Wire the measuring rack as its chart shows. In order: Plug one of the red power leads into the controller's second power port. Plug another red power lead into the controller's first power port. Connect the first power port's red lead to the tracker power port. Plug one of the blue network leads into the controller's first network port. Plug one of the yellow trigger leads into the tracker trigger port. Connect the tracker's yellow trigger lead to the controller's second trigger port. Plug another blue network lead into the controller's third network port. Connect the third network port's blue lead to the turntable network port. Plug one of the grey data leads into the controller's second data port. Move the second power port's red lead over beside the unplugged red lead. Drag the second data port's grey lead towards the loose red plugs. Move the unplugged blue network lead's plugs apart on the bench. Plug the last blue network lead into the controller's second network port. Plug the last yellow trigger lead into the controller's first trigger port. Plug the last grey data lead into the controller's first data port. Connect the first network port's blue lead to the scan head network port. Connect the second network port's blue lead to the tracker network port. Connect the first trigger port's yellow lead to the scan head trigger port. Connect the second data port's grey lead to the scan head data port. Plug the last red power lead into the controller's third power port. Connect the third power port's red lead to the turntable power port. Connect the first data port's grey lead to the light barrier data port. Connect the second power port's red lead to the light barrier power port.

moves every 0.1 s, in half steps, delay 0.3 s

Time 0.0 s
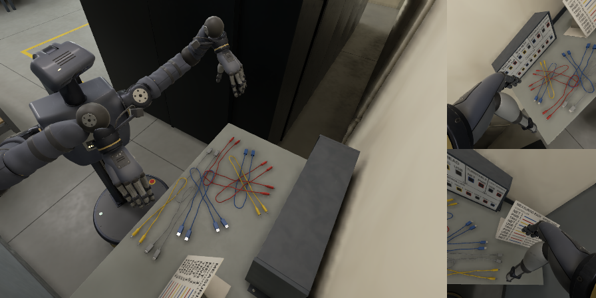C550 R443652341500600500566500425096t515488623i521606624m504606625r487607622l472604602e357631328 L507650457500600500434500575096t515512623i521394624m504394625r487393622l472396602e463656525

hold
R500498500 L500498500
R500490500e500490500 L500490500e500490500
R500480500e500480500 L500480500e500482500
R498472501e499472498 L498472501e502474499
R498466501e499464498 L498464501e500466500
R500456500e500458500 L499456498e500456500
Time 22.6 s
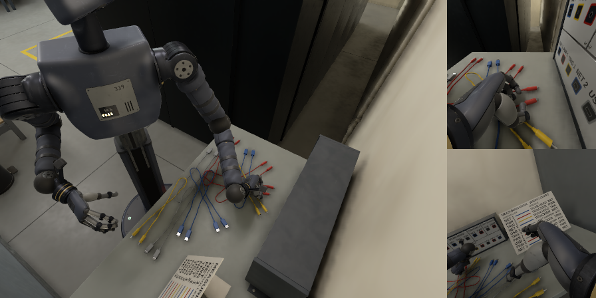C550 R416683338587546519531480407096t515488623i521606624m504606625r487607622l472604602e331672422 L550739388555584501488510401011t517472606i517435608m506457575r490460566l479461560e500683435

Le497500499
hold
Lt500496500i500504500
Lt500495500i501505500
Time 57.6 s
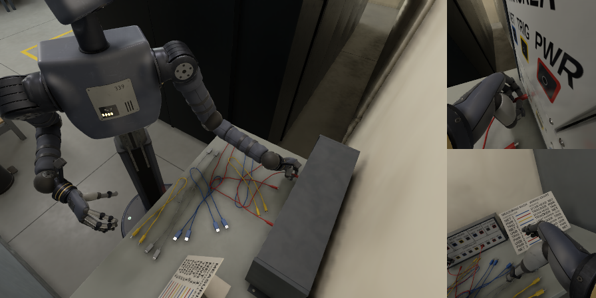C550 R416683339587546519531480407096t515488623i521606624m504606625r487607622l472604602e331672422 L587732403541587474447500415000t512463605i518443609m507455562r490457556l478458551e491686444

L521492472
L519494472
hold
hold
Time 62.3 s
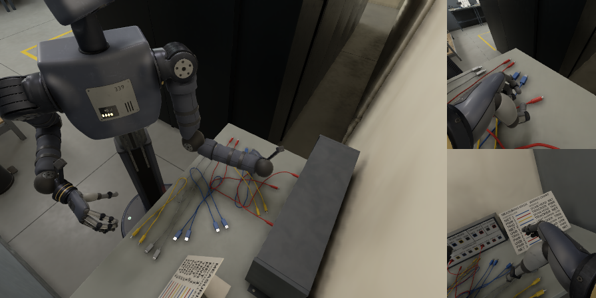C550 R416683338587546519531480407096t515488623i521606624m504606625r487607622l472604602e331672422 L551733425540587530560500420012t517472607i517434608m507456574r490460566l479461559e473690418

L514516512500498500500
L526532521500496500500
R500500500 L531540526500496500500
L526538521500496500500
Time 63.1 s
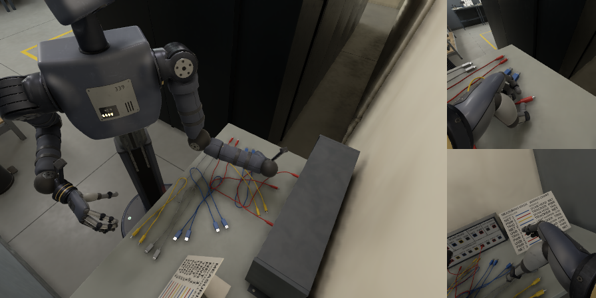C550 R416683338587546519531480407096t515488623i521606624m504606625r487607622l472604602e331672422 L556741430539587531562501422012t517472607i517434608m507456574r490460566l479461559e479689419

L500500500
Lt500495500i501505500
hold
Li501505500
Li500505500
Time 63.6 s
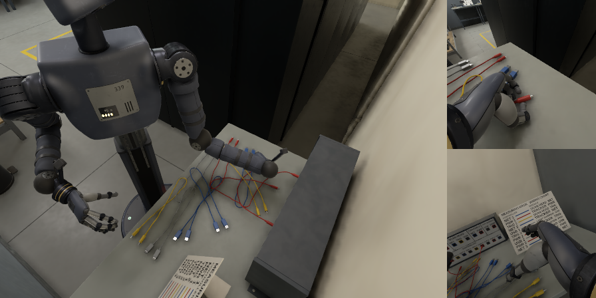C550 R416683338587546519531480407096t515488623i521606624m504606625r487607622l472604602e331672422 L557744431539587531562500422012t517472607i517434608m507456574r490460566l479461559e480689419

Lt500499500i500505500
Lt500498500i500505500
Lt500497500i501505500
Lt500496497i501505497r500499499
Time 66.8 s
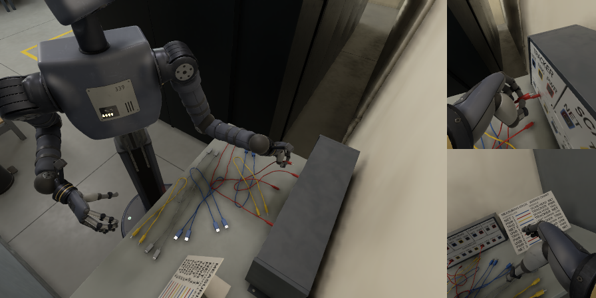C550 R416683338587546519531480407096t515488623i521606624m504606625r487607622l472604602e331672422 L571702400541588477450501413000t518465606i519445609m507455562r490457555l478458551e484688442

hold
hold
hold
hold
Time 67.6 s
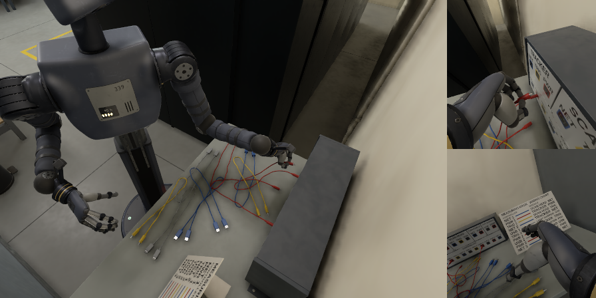C550 R416683338587546519531480407096t515488623i521606624m504606625r487607622l472604602e331672422 L572702400541588477450501413000t518465606i519445608m507455563r490457555l478458551e485688441

L516498491t502489494i502511493
L510498493
L510500493
L510500493t502488494i498512492
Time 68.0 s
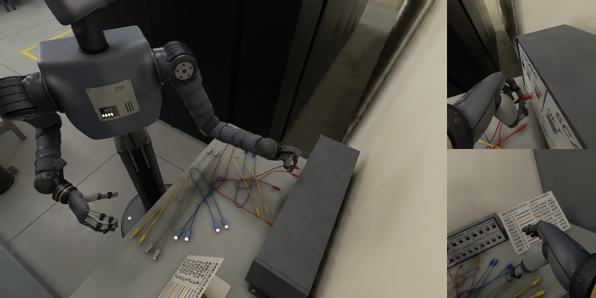C550 R416683338587546519531480407096t515488623i521606624m504606625r487607622l472604602e331672422 L578704396541588476448501414000t518465606i519445608m507455563r490457555l478458551e489687438

L508498494t503487493i497512492
Lt504484491i499514490
Lt505482490i502517488
Lt506480488i503519486
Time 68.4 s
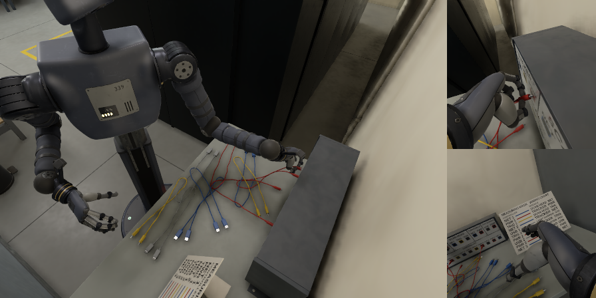C550 R416683338587546519531480407096t515488623i521606624m504606625r487607622l472604602e331672422 L580704395541588476448501414000t517465606i523445608m507455563r490457555l478458551e491687437

Lt507478486i505520484
L502502499t507476484i505522482
L493500505
L483498512e492502517
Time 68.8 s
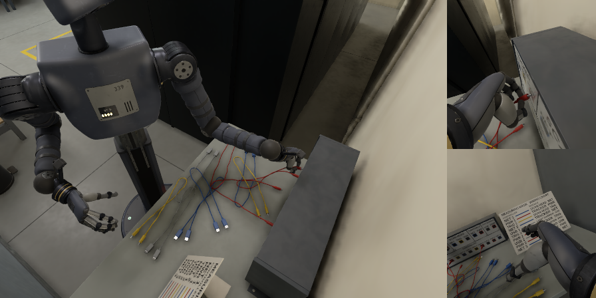C550 R416683338587546519531480407096t515488623i521606624m504606625r487607622l472604602e331672422 L581704395541588476448501414000t516465606i519445609m507455563r490457555l478458551e491687436

L475500517t506478486i505521483
L471502519t504482489i504517487m500500499l500499499
L476500515t503486493i503513491m500499498r500499499
L484500509t502489494i502511493
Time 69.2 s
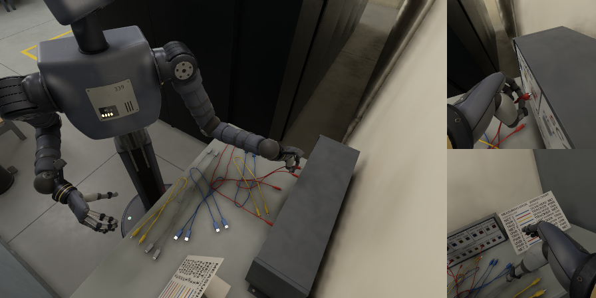C550 R416683338587546519531480407096t515488623i521606624m504606625r487607622l472604602e331672422 L580704395541588476448501414000t517464606i519445609m507455563r490457555l478458551e490687438

L491502504501500502500m499500500
Lm500501501l500501501
hold
Li499512492r500501501
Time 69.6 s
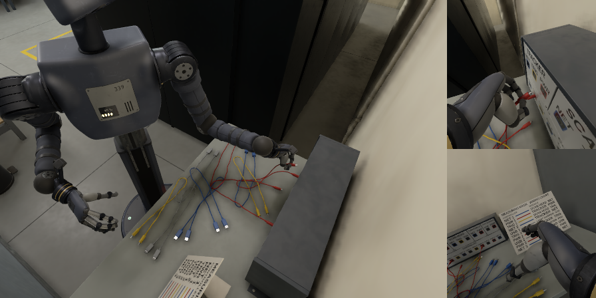C550 R416683338587546519531480407096t515488623i521606624m504606625r487607622l472604602e331672422 L574704399541588476448501414000t520465606i519445608m507454561r490456555l478457550e486688441

hold
hold
Li502511493l501500500
hold
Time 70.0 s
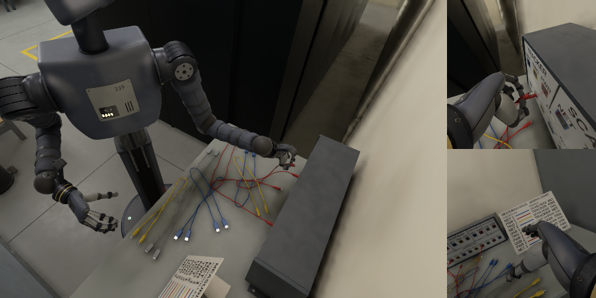C550 R416683338587546519531480407096t515488623i521606624m504606625r487607622l472604602e331672422 L574704399540589476448500414000t519465606i522445609m507455562r490456555l477458551e486688442

hold
L507502497498510501500
L515504494498520501500
L519504494497524499500
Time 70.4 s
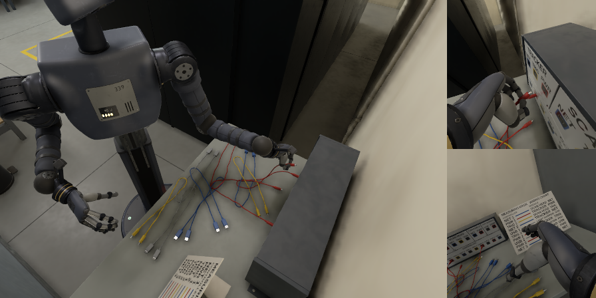C550 R416683338587546519531480407096t515488623i521606624m504606625r487607622l472604602e331672422 L574704399540589476448500414000t520465606i519445608m507455562r490457556l478458551e486688442

L519504494497522499500
L517504493498514501500
L515500489
L513500490
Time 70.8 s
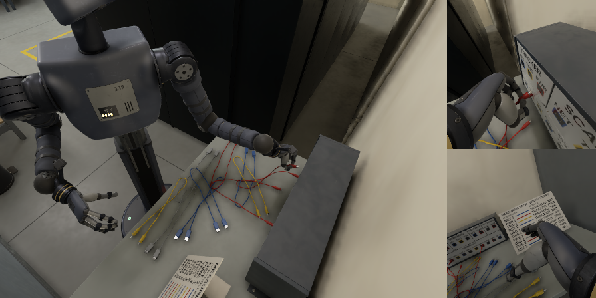C550 R416683338587546519531480407096t515488623i521606624m504606625r487607622l472604602e331672422 L576705398537588472440500420000t520465606i519445608m507455562r490457556l478458551e487687445

L511500491e514496496
L510500493
L511498495
L509498496t501486493i503513491m500500501
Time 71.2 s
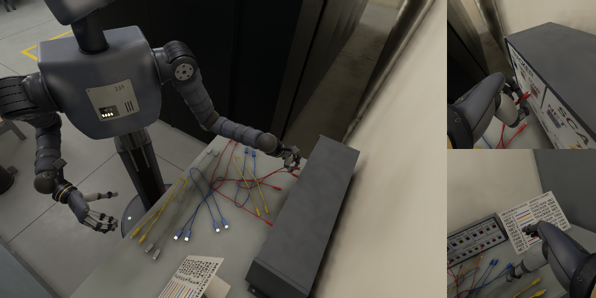C550 R416683338587546519531480407096t515488623i521606624m504606625r487607622l472604602e331672422 L580705396535588468434499425000t520465606i519445608m507455562r490457556l478458551e489686445

Lt502483491i504515489
Lt503481489i504517487
Lt504479487i505519485
Lt504477486i505521483
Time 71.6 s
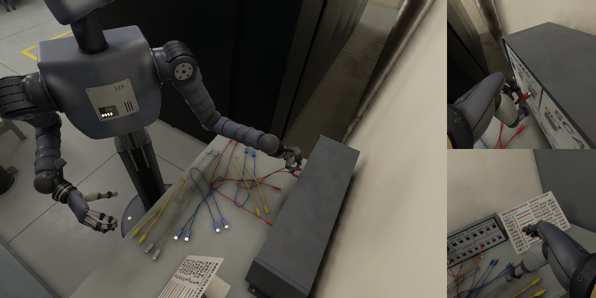C550 R416683338587546519531480407096t515488623i521606624m504606625r487607622l472604602e331672422 L581705395534588468434498425000t518465606i519445609m507455562r490457556l478458551e491686445

Lt504476485i506522482
hold
L501498497t504476484
L493498505
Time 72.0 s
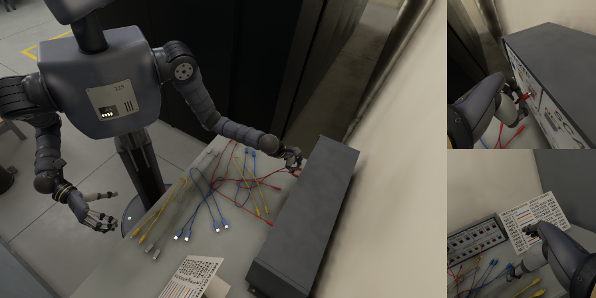C550 R416683338587546519531480407096t515488623i521606624m504606625r487607622l472604602e331672422 L581706395535588468434499425000t518465606i519445608m507455563r490457556l478458551e491686445

L483498512
L472498516t504477485
L470498517t503481489i505518486m500499499r500499499
L477498512t502486492i503514489m500499498r500499498l500499499
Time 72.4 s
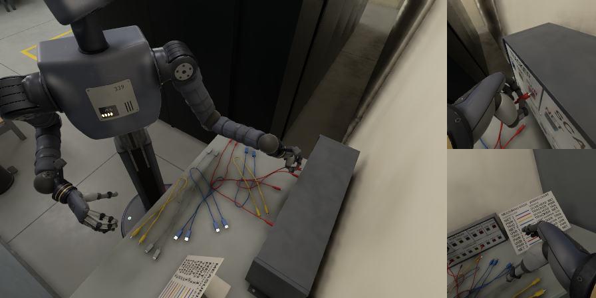C550 R416683338587546519531480407096t515488623i521606624m504606625r487607622l472604602e331672422 L580705395535588468434499425000t518465606i519445609m507455563r490457556l478458551e490686445

L485498506t502489494i503511492r500499499
hold
L498502501m500501501r500500501l501500501
L498502501
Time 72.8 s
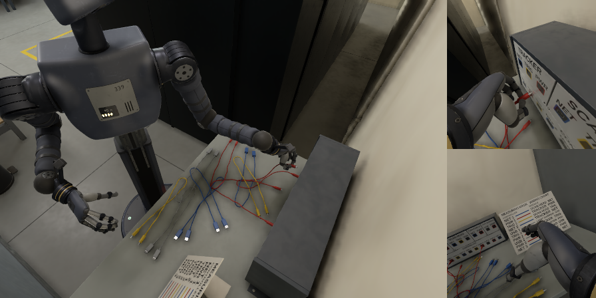C550 R416683338587546519531480407096t515488623i521606624m504606625r487607622l472604602e331672422 L575705398535588468434499425000t518465606i519445608m507454562r490456555l478458550e485687448

hold
hold
hold
L512496488500496500500
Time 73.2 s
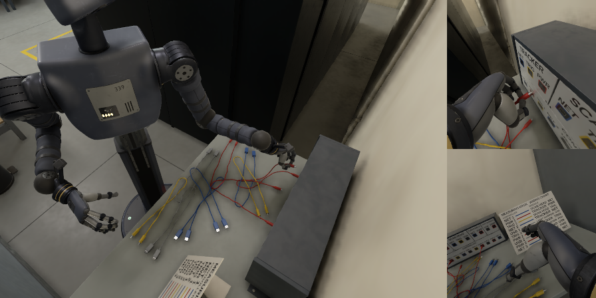C550 R416683338587546519531480407096t515488623i521606624m504606625r487607622l472604602e331672422 L574705399535588468434499425000t519465606i519445608m507455562r490456555l478458550e485687449

L524492479502494499500
L524494481
L519498488e521496489
L512498493e517496495
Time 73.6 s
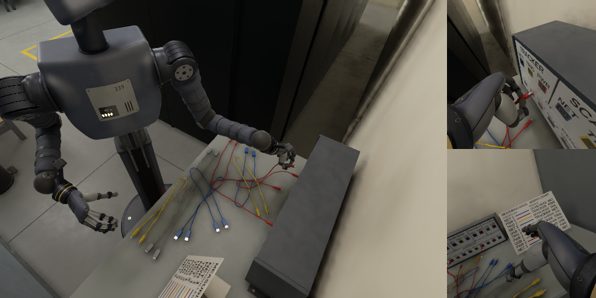C550 R416683338587546519531480407096t515488623i521606624m504606625r487607622l472604602e331672422 L574705399535588468434499425000t519465606i519445608m507455562r490456556l478458551e485687448

L510498493e512496493
L510500493
L510500493t500489495
L508498492500500500500t501487493i503514491
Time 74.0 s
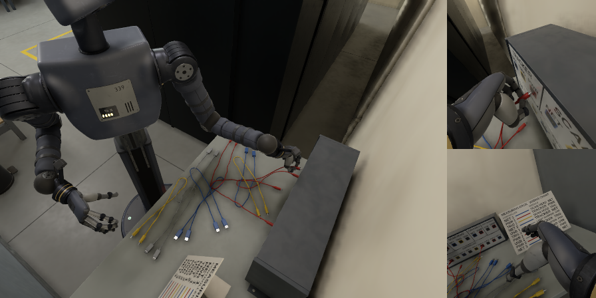C550 R416683338587546519531480407096t515488623i521606624m504606625r487607622l472604602e331672422 L579704395536588470436500423000t519465606i519445608m507455562r490456556l478458551e490686444

Lt502484491i504516488
Lt503482490i504518487
Lt504480488i505520485
L505496496t504477485i505522482
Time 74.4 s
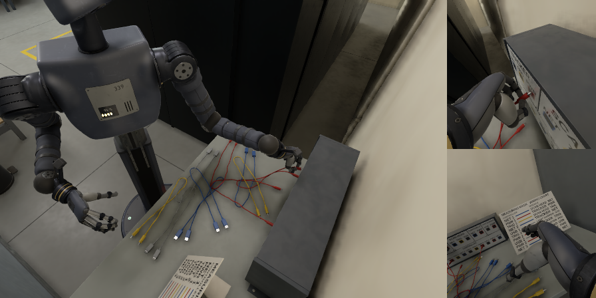C550 R416683338587546519531480407096t515488623i521606624m504606625r487607622l472604602e331672422 L580704395536588470436499423000t518465606i519445608m507455562r490456556l478458551e491686443

L507490495
L508484492
L509486490
L508492488
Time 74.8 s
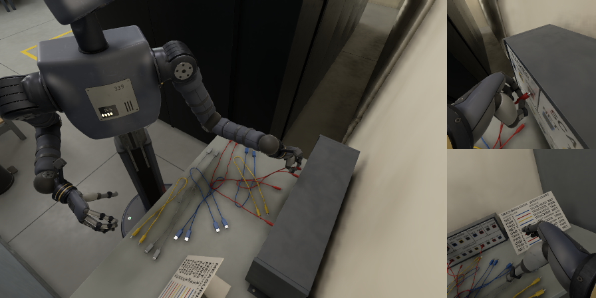C550 R416683338587546519531480407096t515488623i521606624m504606625r487607622l472604602e331672422 L580704394536588470436499423000t517465606i519445608m507455562r490456556l478458551e491686443

L510496487i505523481
L512498486
L513498486
L513498486
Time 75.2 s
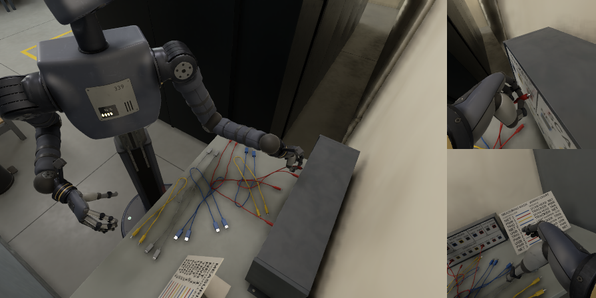C550 R416683338587546519531480407096t515488623i521606624m504606625r487607622l472604602e331672422 L581702394536588470436499423000t515464605i519444609m507455562r490456556l478458551e492686442

L511498485
L511498485t510478487
hold
hold
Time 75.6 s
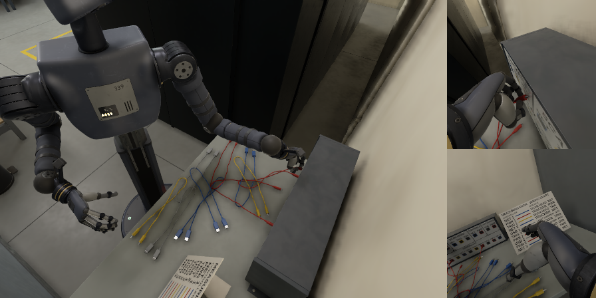C550 R416683338587546519531480407096t515488623i521606624m504606625r487607622l472604602e331672422 L582702392536588469436499423000t512463605i519444609m507455562r490456556l478458551e493686440

Lt513479487i505522481
hold
L506498493
hold
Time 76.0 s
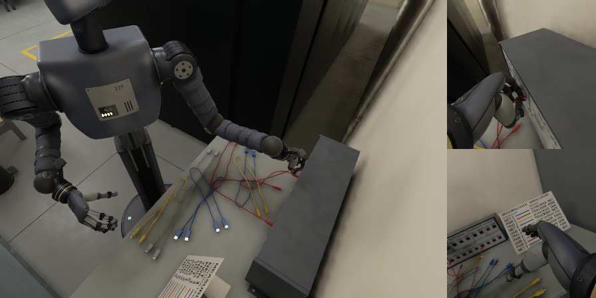C550 R416683338587546519531480407096t515488623i521606624m504606625r487607622l472604602e331672422 L583702391536588469436499423000t510463604i519445608m507455562r490456556l478458551e494685439

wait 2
Lt514478487
hold
L505498496
L494498502
L487498510
L480504515
L476508521e482504525
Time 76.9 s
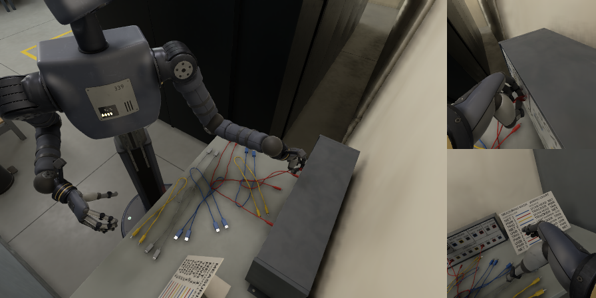C550 R416683338587546519531480407096t515488623i521606624m504606625r487607622l472604602e331672422 L583702391536588469436499423000t511463604i519445608m507455562r490456556l478458551e494685439

L472510527t509480489i505520483e477504532
L472508527t505483492i504516488m500499499r500500499l500500499e475502528
L478508520t500488494i503512492
L488508512t497490496i502510494
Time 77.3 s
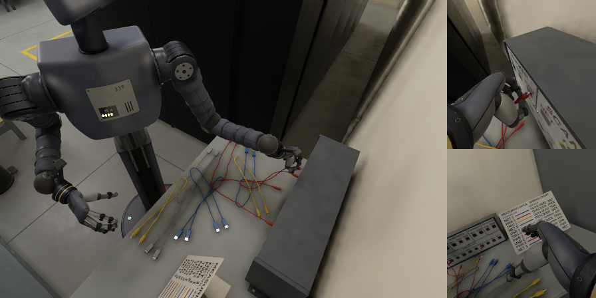C550 R416683338587546519531480407096t515488623i521606624m504606625r487607622l472604602e331672422 L579702394536588469436499423000t520465606i519445608m507455562r490456556l478458551e490686443

L495506504t496490495
L498502501m500501501l500500501
Lt498488494i501511492r500500501
hold
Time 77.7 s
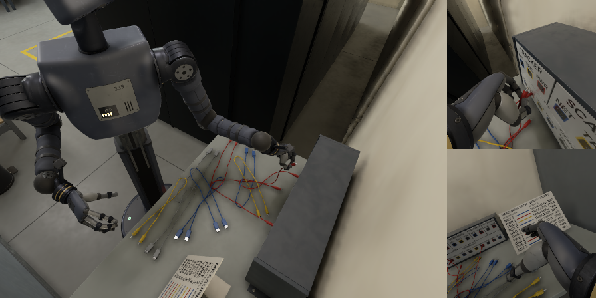C550 R416683338587546519531480407096t515488623i521606624m504606625r487607622l472604602e331672422 L574704398536588469436499423000t524465607i519445608m507454561r490456555l478458550e486687448

hold
hold
hold
hold
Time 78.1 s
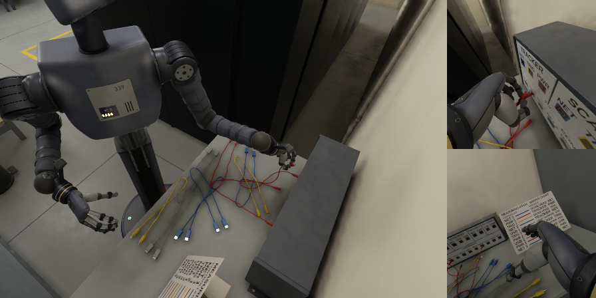C550 R416683338587546519531480407096t515488623i521606624m504606625r487607622l472604602e331672422 L574704398536588470436499423001t521466607i520445608m507455562r490456556l478458551e485687448

hold
hold
hold
L506500525
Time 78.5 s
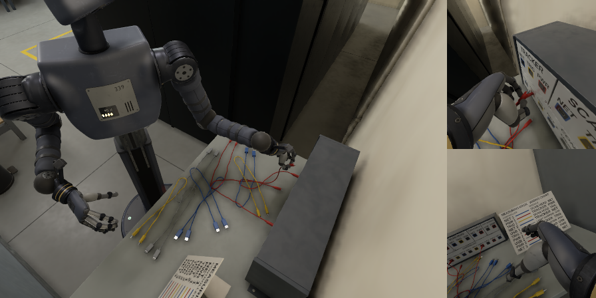C550 R416683338587546519531480407096t515488623i521606624m504606625r487607622l472604602e331672422 L574704398536588470436499423001t521466607i520445608m507455562r490456556l478458551e485687448

L516500552
L519500566
L518500564
L508498534
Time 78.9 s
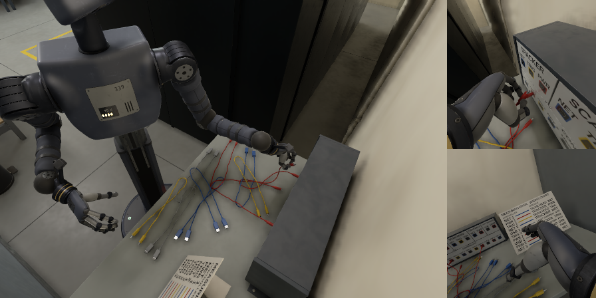C550 R416683338587546519531480407096t515488623i521606624m504606625r487607622l472604602e331672422 L574705400536588470436499423001t521466607i520445608m507455562r490456556l478458551e485687449

L494498496
L482500462t500488493i501511494e502506484
L476500443e503508471
L484500446e507508465
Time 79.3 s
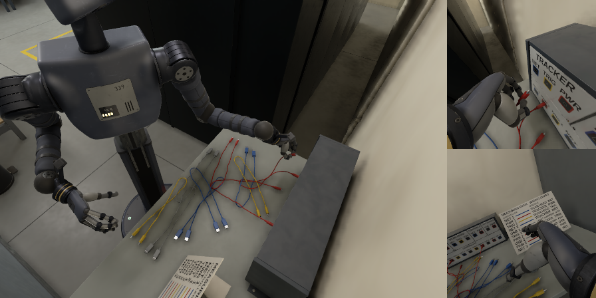C550 R416683338587546519531480407096t515488623i521606624m504606625r487607622l472604602e331672422 L578704412535588469436499423001t521466607i520445608m507455562r490456556l478458551e484685456

L495500457e510506467
L500500474i500512492e508502479
L501500487
hold
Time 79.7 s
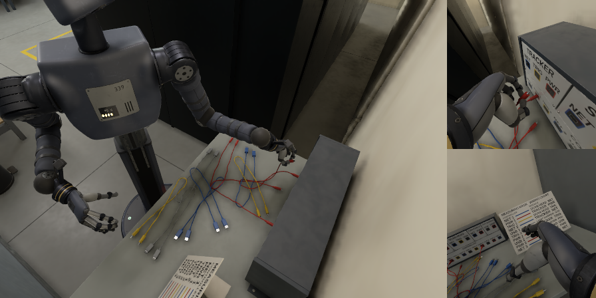C550 R416683338587546519531480407096t515488623i521606624m504606625r487607622l472604602e331672422 L574704402536588470436500423000t520465607i522445608m507455562r490456556l478458551e484686451

Li502511494
hold
hold
Li498512492
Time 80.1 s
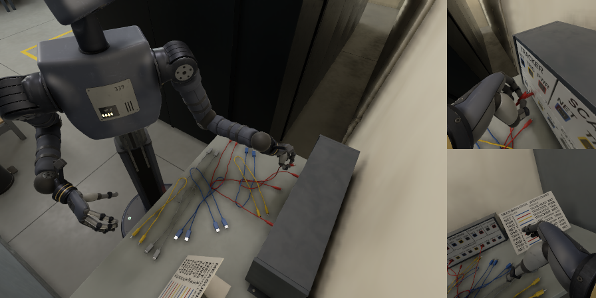C550 R416683338587546519531480407096t515488623i521606624m504606625r487607622l472604602e331672422 L574705398536588470436499423000t520465607i519445608m507455562r490456556l478458551e485687448

hold
hold
hold
Li502511493
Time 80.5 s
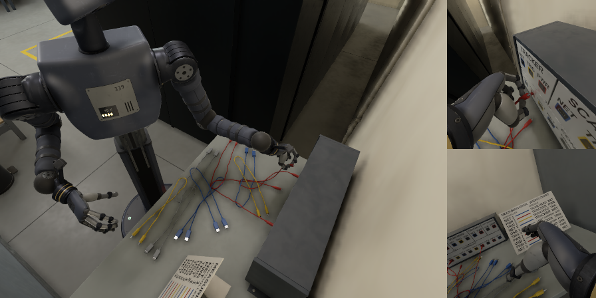C550 R416683338587546519531480407096t515488623i521606624m504606625r487607622l472604602e331672422 L574705398536588470436499423000t519465606i523445608m507455562r490456556l478458551e485687448

hold
hold
L495500504500498500500
L478500525499494498500
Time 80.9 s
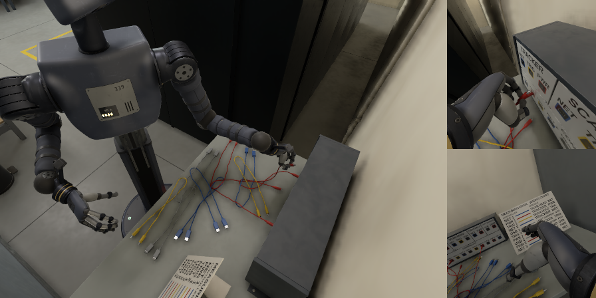C550 R416683338587546519531480407096t515488623i521606624m504606625r487607622l472604602e331672422 L574705399536588470436499423000t520465606i519445608m507455562r490456556l478458551e485687448

L459504552498486496500
L458510579498468494500e453498542
L468518594497452493500t501487493i503512492e466494538
L484528585498444494500t501485491i503514490e484496520
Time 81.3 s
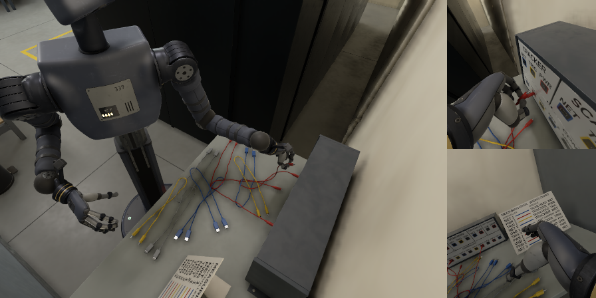C550 R416683338587546519531480407096t515488623i521606624m504606625r487607622l472604602e331672422 L572705400537588470438499422000t520465606i519445608m507455562r490456556l478458551e483687449

L497540569497442497500t501482490i504516489e501502497
L509548551498442496500t501480488i504518487e510508467
L514558538499442498500t502478486i505520485e513514443
L510576524499444498500t502476484i505522483e515514428
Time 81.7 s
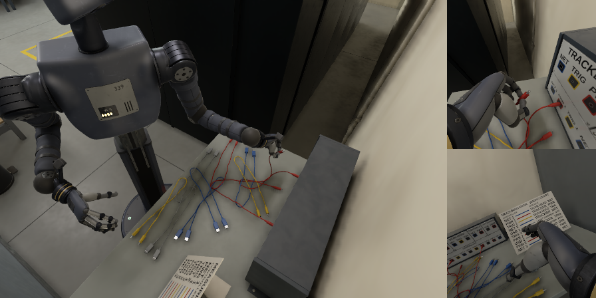C550 R416683338587546519531480407096t515488623i521606624m504606625r487607622l472604602e331672422 L565708419548586482465500406000t520465606i519445608m507455562r490456556l478458551e475686456

L506594515502446499500e521510426
L504596505504458498500e524504433
L507586501502472499500e524500449
L512562502500484500500e523498468
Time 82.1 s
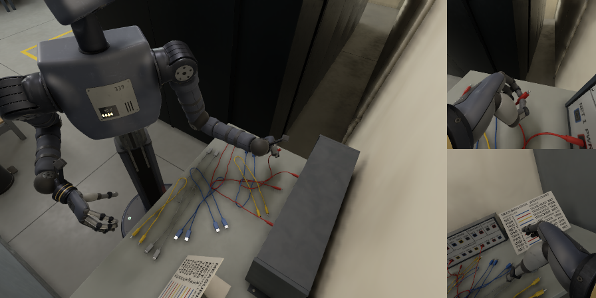C550 R416683338587546519531480407096t515488623i521606624m504606625r487607622l472604602e331672422 L568721429554584502507498400000t520464606i519445608m507455562r490456556l478458551e477689446

L517536504
L518524506500500500500
L516522506t501483490i504517489
L510514502t500494497i501506497
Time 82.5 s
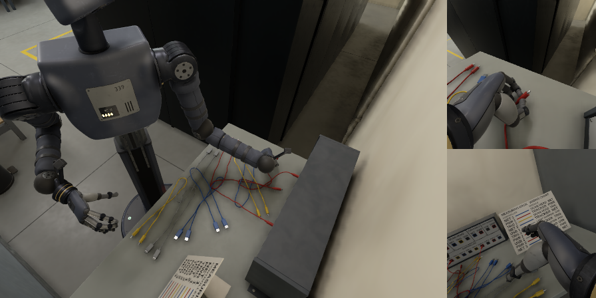C550 R416683338587546519531480407096t515488623i521606624m504606625r487607622l472604602e331672422 L569740430552584516530500405000t520464606i519445608m507455562r490456556l478458551e482689435

L504506500t500501500i500499500
Lt500502500i500498500
Lt500504501i500497500
Lt500504500i500496499
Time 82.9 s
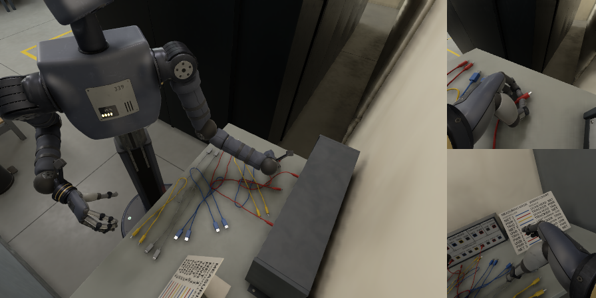C550 R416683338587546519531480407096t515488623i521606624m504606625r487607622l472604602e331672422 L573744431552584517531500405000t520464606i519444608m507455562r490456556l478458551e486688433

Lt499508500i499491499m500501505r500502503l501502503
Lt498504500i499493500m500501506r500504504l501503504
Li499496500m500500506r500502504l500501504
Lm499500506r500501503l501502503
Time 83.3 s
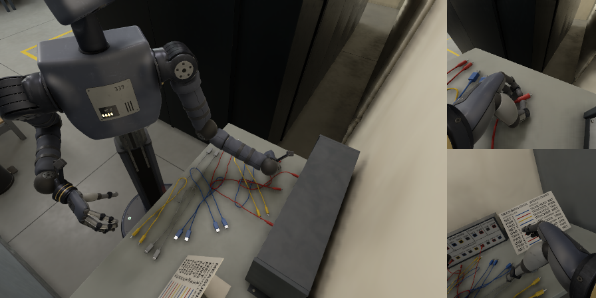C550 R416683338587546519531480407096t515488623i521606624m504606625r487607622l472604602e331672422 L573744431552584516530500405005t520468607i518441608m507455562r490456556l478458551e486688433

Lm499500506l501502503
Lr500500502l501501503
Lm500500502r500500502
Lm500500501r500500502
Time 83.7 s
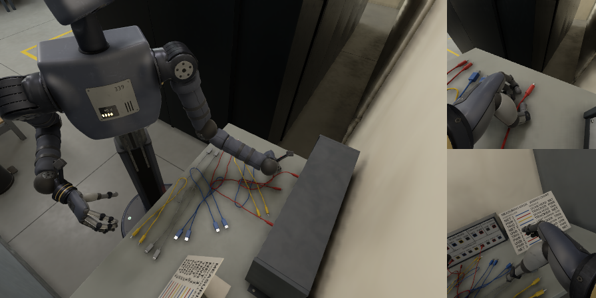C550 R416683338587546519531480407096t515488623i521606624m504606625r487607622l472604602e331672422 L573744431552584516530500405012t518472607i517434608m507456569r490459560l478460555e486688433

Lr500500502l500500502
L500500500500498500500r500500502
L503498503500490500500r500500502
L506494504501480502500
L509490505499472503500
